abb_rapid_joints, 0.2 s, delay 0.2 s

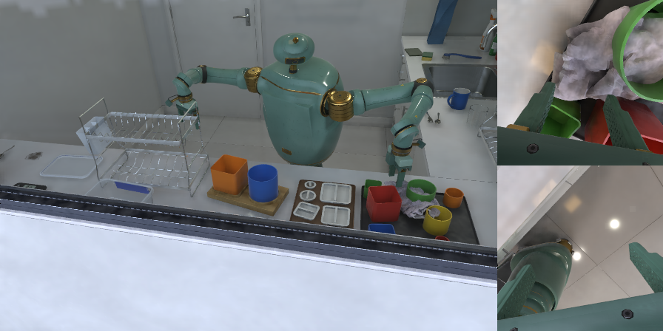R joints 88 78 -62 118 142 -132 88, 419 -386 131, 0 0 -100, 0 -100 0, 110. L joints 88 138 -81 128 129 -100 161, 167 545 91, 0 -1 -100, 65 76 0, 58. Torso joints 247. Base. Camera 1330 998 994, -55 -60 -57, -70 71 -7
T_ROB_R: MoveAbsJ [87.7,77.7,-61.7,117.5,142.2,-131.6,87.6], vmax, fine, tool0;
T_ROB_R: g_MoveTo 110.0;
T_ROB_L: MoveAbsJ [88.1,137.8,-81.4,128.5,128.7,-100.1,161.5], vmax, fine, tool0;
T_ROB_L: g_MoveTo 57.8;
Set_torso [246.9];
Set_base [0.0,0.0,0.0];

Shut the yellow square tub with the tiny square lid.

T_ROB_R: MoveAbsJ [88.0,77.7,-61.6,117.6,142.6,-131.9,87.9], vmax, fine, tool0;
T_ROB_L: MoveAbsJ [89.6,137.2,-85.1,128.6,125.0,-98.0,161.1], vmax, fine, tool0;
Set_torso [245.6];
